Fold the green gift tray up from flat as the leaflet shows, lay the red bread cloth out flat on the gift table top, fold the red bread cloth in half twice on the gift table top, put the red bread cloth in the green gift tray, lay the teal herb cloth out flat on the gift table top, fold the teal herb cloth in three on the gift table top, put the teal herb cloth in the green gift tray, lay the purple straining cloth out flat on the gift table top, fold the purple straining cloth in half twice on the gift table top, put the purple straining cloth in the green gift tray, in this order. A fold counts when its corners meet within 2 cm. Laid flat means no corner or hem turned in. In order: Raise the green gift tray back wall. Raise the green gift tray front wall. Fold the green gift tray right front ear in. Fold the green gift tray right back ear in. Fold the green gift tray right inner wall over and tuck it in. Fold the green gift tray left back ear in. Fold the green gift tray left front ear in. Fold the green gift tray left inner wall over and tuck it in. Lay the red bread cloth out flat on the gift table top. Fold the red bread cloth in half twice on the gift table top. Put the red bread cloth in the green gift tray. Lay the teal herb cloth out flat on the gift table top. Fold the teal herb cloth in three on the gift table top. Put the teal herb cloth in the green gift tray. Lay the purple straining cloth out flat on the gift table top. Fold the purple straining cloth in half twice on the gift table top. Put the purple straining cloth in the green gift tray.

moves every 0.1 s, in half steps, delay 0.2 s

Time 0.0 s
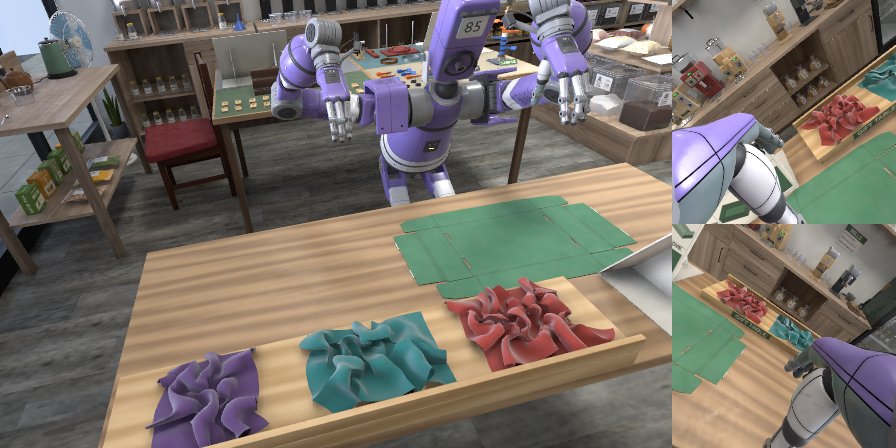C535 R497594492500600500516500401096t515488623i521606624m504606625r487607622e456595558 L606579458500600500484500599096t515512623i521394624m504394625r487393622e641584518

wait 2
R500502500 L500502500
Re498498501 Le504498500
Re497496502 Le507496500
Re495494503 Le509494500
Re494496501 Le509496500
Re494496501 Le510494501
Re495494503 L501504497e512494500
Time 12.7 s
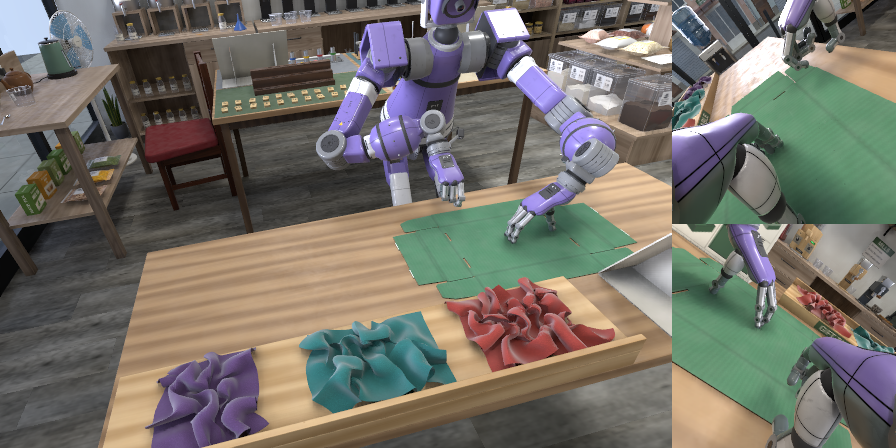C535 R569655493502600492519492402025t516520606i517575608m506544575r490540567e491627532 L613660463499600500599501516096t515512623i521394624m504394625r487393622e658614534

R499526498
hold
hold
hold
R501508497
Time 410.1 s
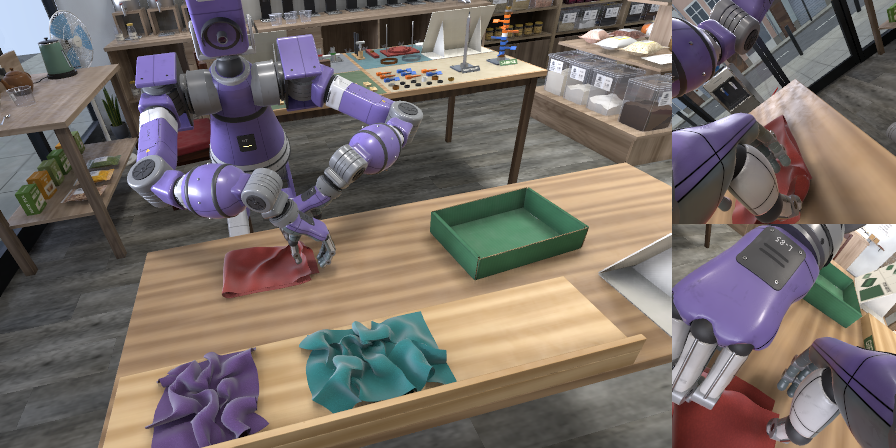C535 R474652438487599497597513522035t515522624i521572625m504572625r487573622e389605458 L467651462487599497597514522036t515479624i521428625m504428625r488427622e539607527

R499502503498500513500 L497500495490502510500m500496500r500496500
R499506505494500522500 L498502492481504520500m500497500r500497500
R500506507493500527500 L499504489475504526500t501505500i500495500m500495500r500495500
R499506505493500527500 L498504488475502528500t501503500i500497500m500498500r500498500
R499506505494502529500 L498504488475502528500t500507500i500493500m500493500r500493500
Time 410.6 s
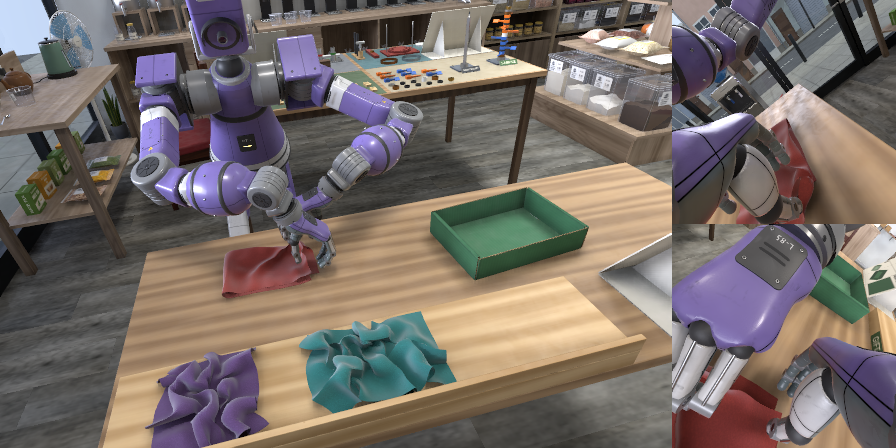C535 R473652439478598495595522522035t515522624i521572625m504572625r487573622e393603458 L467651461479597490595523519042t514482624i521425625m504424625r487424622e540609530

R499506505494500526500e540470505 L498504488477502525500
R499510505496500516500e524474502 L498510492486502515500
R498512501e507488500 L498516497
R500514500 L499518498
R500516500 L500520500
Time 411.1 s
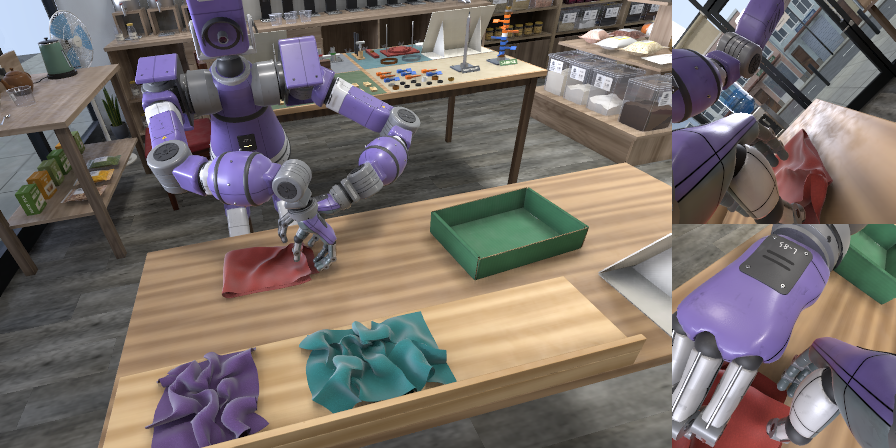C535 R472654440457590490588544520035t515522624i521572625m504572625r487573622e402597459 L465652458458586472588546510057t515489624i521417625m504417625r487416622e538615536

R500516500 L500518500
R499514498 L497516499
R496508498 L495510499
R494504497 L492506498
R492502493 L491506496t501502501
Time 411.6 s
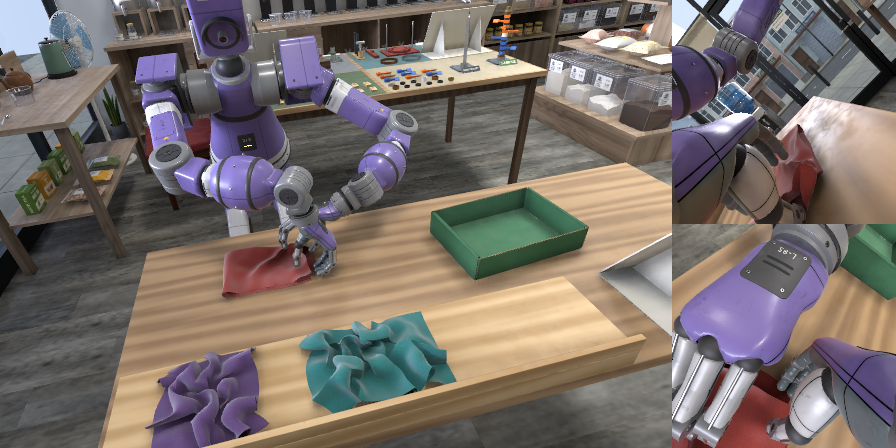C535 R472658440457590490588544519035t515522624i521572625m504572625r487573622e403598460 L465656457458586472588546510057t514489624i521417625m504417625r487416622e537617536

R491502492i500501501 L488506495e500500491
R491502492m500501500 L490504494t502502501
R492502493i500502501 L491506496
R492502493 L488506495t502502500
R491502492 L488506495t502502500
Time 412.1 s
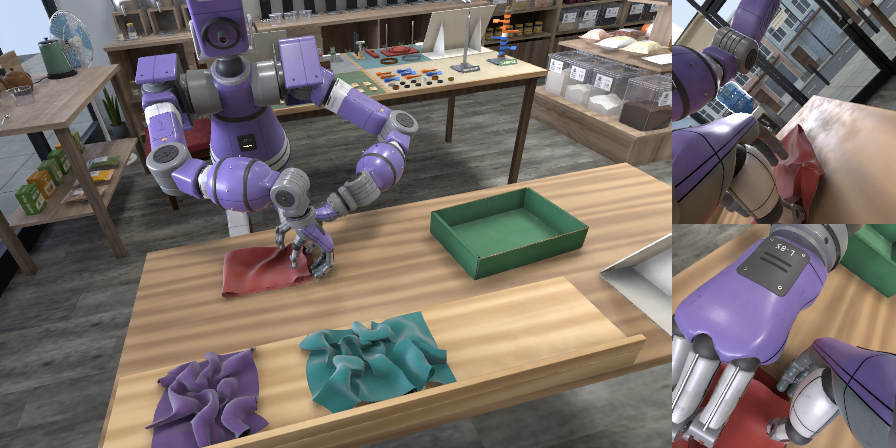C535 R471658439457590490588544520035t515522624i521571625m504572625r487573622e401599459 L463656457459587472588546510057t514489624i521417625m504417625r487416622e537617535

R491502492i499503500 L488506495
R492500493 L491504496t503502500
R498492497501500495500 L496492500505498497500
R503480498503500489500i500502500 L502480503509498492500
R505474501504500486500i501500500 L507470505512498489500t500499500
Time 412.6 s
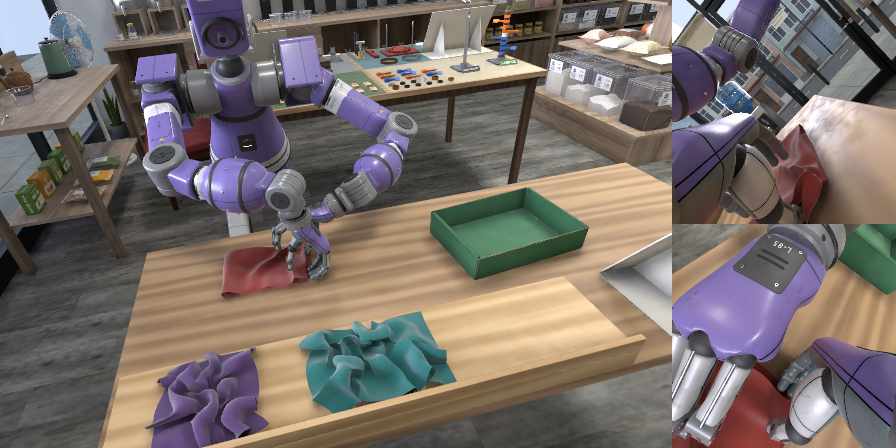C535 R468658437457590490588544519036t515522624i521572626m504573625r487573622e399599458 L461656455459587472588545510059t515491624i521417625m504417625r487416622e536618533

R506476503502500487500i501499500 L508472507513498490500
R503486501502500492500 L505482504t498499500
Ri500499500 L501494502502500499500t499499500
hold
R500500500
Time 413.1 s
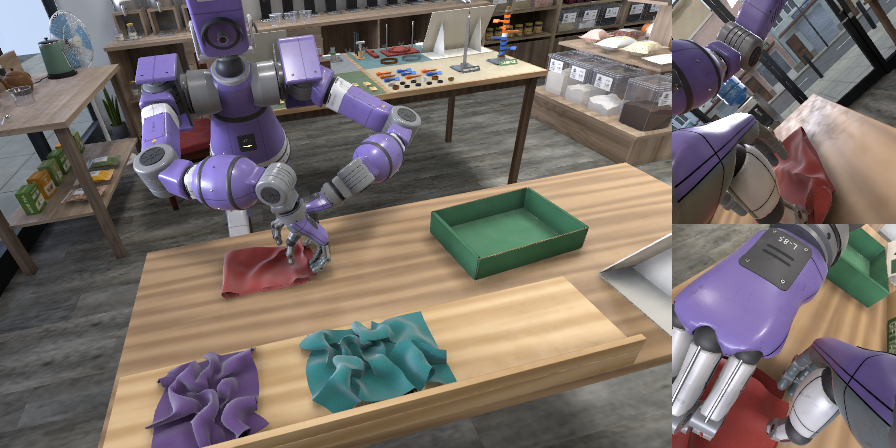C535 R470653437466594492591535520037t515522624i521573626m504573625r487573622e395598457 L463651457466592479591538516059t516491624i521417625m504417625r487416622e538612531

R497498499t500499500i500501500m500501500r500501500 Lr500501500
R486488496500502493500e473494493 L503498498501500502500t500495500i500503500m500501500
R472480491503504485500t500498500i500502500m500501500r500502500 L506496499502500503500t500498500i500502500m500502500r500502500
R464478489503504482500i500501500m500501500 L504496500502500503500t500496500i500502500r500502500
R465480490504506484500t500498500i500501500m500502500r500502500 L504496500500500504500t500491500i500505500m500503500r500503500
R473488497502518487500 L508494498500500504500t500499500i500501500m500501500
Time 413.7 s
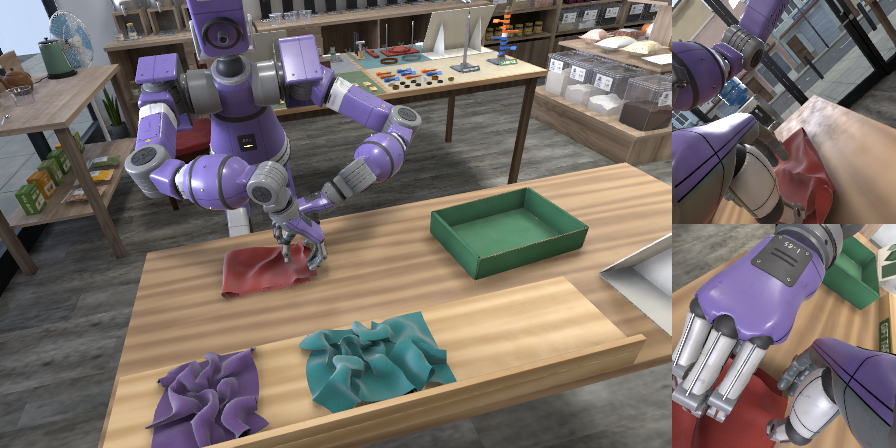C535 R467650436472596494594529520038t515521624i521574626m504574625r487574622e389598456 L463650457465591480591539516054t515487624i521419625m504417625r487417622e539612531

R480496502500528491500t500498500i500502500r500502500 L508496498502500503500t500494500i500504500m500502500
R484500504497532495500m500501500r500501500 L504498500502502503500t499503500i500499500
R484502504498534497500t501498500i500502500m500501500r500501500 L503498501
R484504504498534497500m500501500r500501500
R483502503498534497500t500498500i500501500m500502500r500502500 Lt500502500
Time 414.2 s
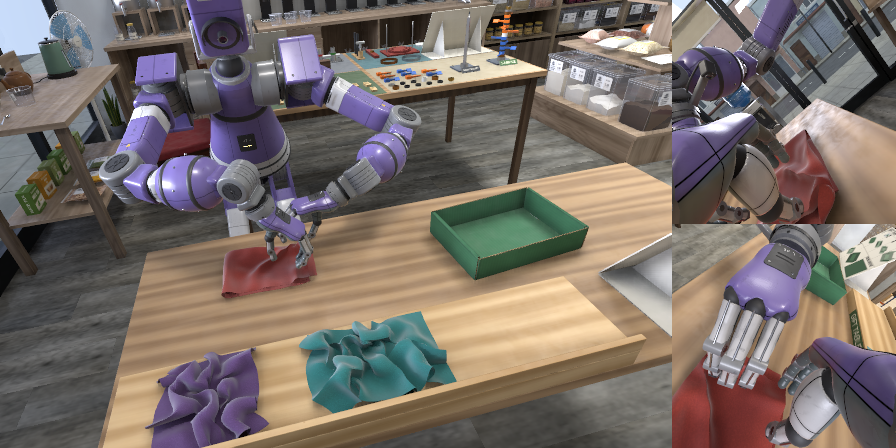C535 R460648436481598498598519502043t514518624i521576626m504576625r487576622e375600455 L465649457461590481590542516046t515482624i521422625m504420625r488420622e539612532

R483502503497534495500e471500502
R486502503497534495500t500498500i500502500m500502500r500502500 Lt501500500i500501500m500501500r500501500
R486502503498534497500 L501502497501500502500t500499500
R484502504498534497500t500498500i500502500m500501500 L504502495502500503500t500498500i500502500m500502500r500503500
R483500503497534495500m500501500r500501500 L507502492501500506500t500495500i500502500m500501500r500502500
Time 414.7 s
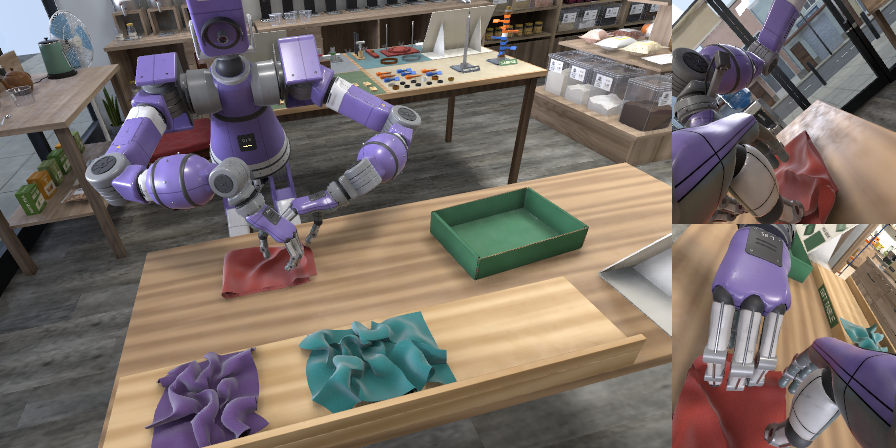C535 R456648437485599501594514471047t515516624i521577626m504578625r487578622e367601456 L465649457461590481589542515049t515485624i521421625m504421625r488420622e539612532

R483500503497534495500t500498500i500501500m500502500r500502500 L506504490501500506500t500498500i500502500m500502500r500502500
R483502503498534497500i500501500m500501500 L506504487501500506500t500497500i500502500r500502500
R484502504498534497500t500498500i500502500m500502500r500502500 L508502486501500506500t500492499i500505500m500503500r500503500
R484502504496534498500t500499500m500501500 L509504488501500506500t499500500i500501500m501500500r500503500
R484504504496534498500t500498500i500502500m500502500r500501500e493506504 L507504489504500507500t500495500i500503500m500502500r500503500
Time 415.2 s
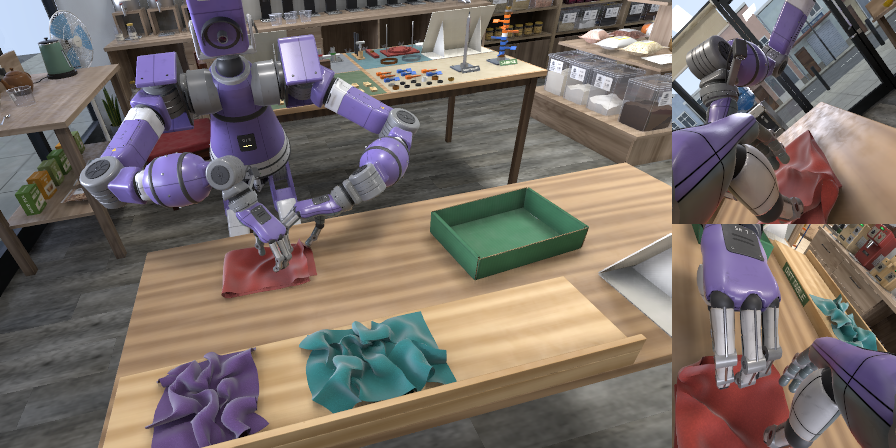C535 R452649438490599502582510444051t515514624i521579626m504580625r487580622e362604458 L466649455457589483588546516044t515482624i521423625m504423625r488423622e537614531

R486502503498534497500t500499500m500501500r500501500e495506503 L507502489504500507500t500501500m500502500
R484500504498534497500t500498500i500502500m500502500r500502500e498510504 L509502488501500506500t500498500m500501500r500503500
R484502504497534495500m500501500e498512504 L509504488501500506500t500493498i500505499m500502499
R484502504497534495500t500498500m500502500r500502500 L507504489501500506500t500498500i500503500m500504500r500503500
R484502504498534497500m500501500 L507502489502500508500
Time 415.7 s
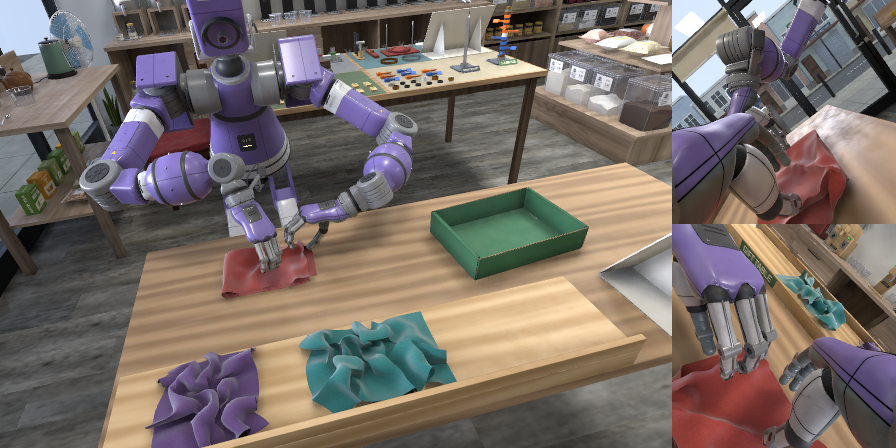C535 R448649439494600503558505419055t515512624i521582626m504582625r487582622e361607459 L468650451451586485584551517036t515478624i521428625m504426625r488427622e535616529

R485500506496532498500i500501500m500502500 L507504489504500507500t500500501i500502501m500504501r500503500
R485502506496534498500t500499500m500501500r500501500 L509504488503500505500t500501500i500501500m500499500
R484502504498532497500i500501500 L507504489501500506500t500494499i500504499m500501499r500502500
R489502501499520498500 L505502493t500499500i500501500m500502500
Lt500496500i500503500m500502500
